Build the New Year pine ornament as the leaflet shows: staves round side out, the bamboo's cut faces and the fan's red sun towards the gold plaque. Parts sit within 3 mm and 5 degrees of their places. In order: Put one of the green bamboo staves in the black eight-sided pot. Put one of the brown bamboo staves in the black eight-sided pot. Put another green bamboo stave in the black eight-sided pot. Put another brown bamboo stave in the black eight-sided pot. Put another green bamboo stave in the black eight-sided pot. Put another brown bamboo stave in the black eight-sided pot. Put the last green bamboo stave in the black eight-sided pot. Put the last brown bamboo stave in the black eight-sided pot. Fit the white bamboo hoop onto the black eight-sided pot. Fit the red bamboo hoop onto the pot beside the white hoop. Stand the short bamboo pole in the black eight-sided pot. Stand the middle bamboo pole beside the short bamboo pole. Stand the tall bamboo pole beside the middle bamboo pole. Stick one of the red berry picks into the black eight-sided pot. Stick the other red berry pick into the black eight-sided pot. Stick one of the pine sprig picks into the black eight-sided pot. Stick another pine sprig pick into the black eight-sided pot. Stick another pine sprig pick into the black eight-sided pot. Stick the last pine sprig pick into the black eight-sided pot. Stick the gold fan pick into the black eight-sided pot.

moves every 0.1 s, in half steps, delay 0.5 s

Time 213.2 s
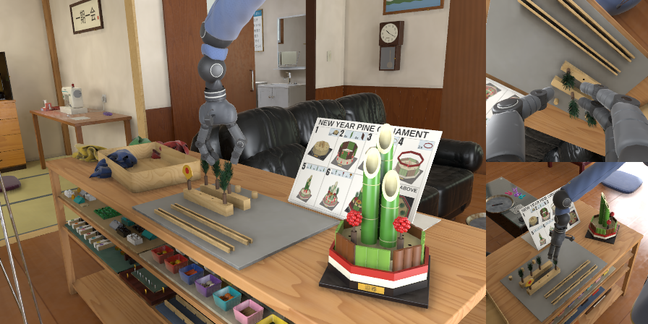C514 R481569540506598517405500533044t500466677i515533678m485532678e523438440

hold
R496512498
R494528497
R494542497e498522498
R496542498
R498534500
R498522498
R498510498
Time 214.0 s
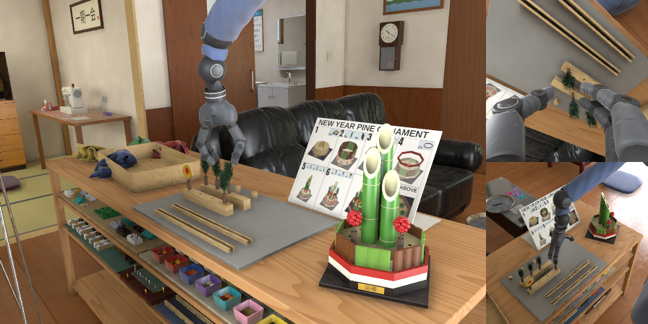C514 R481571539506598517405500533044t500466677i515533678m485532678e523440440

hold
hold
Rt500505500i500497500m500496500
Rt500511500i500489500m500489500
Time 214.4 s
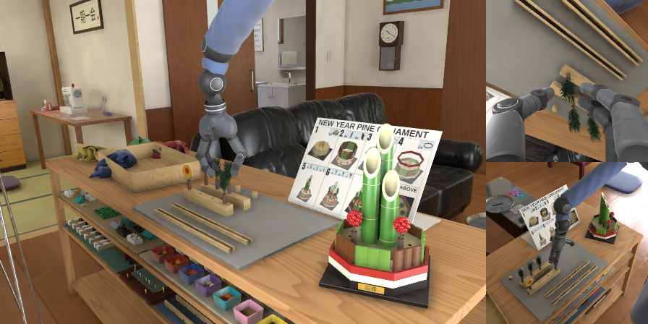C514 R481579539505598516405500533044t500466677i515533678m485532678e522443442

Rt500506498i500497499m500496499
Rt500503500i500499500m500498500
Rt500503500i500496500m500496500
Ri500497501m500496501
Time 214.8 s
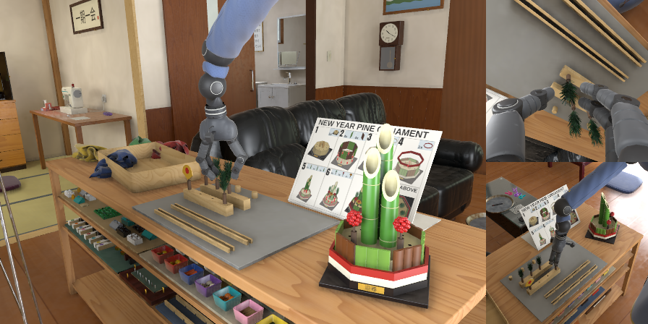C514 R481580539506598517405500533043t500466677i515532678m485532678e522445441

hold
Rm500499500
Rt500509497i500494498m500493497
Rt500515494i500489496m500487495
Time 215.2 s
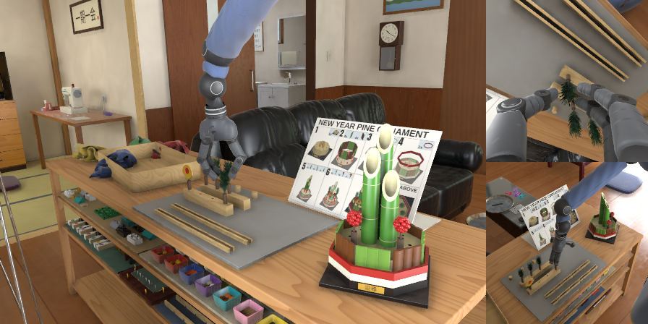C514 R481580539506598517405500533031t500473676i515528677m485527678e522445441

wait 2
R496474502t500508498i500496499m500491498
R498448500
R507422489500508500500t500509497i500495499
R518414476500518500500e518450458
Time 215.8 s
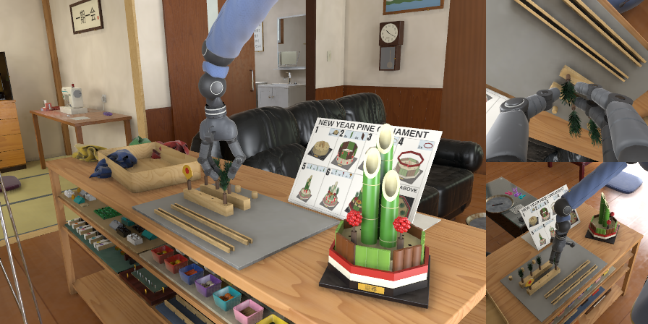C514 R481580539506598517405500533023t500477676i515522677m485524678e522445441

R543432446498536500500t500510497m500490497e522454436
R567462420498554500500m500489497e524474412
R582480403500566500500t500510496i500494498e523492394
R582484401500568500500t500510497e519494394
